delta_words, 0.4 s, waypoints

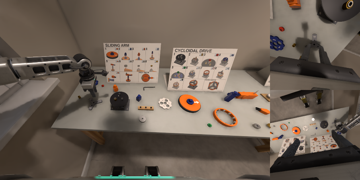R 17 -82 223, 0 100 0, -100 0 0, 110. L -250 429 355, -6 100 -3, 13 -2 -99, 30. Base. Head 0 49. Camera 531, 0 75 66, 100 0 0

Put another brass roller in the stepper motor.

R right 0 tipaway 0 L left 148 down 45 away 38 tipnear 1 ccw 9 tipleft 8 open 4 B500500500
